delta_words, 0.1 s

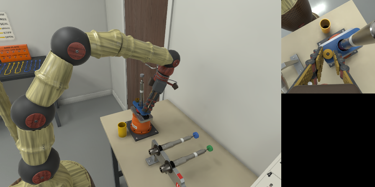R 42 491 693, -35 94 0, 2 1 100, 26. Camera 1506, 1 51 86, 100 -2 0

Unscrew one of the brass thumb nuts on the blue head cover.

R right 1 tipaway 0 close 10
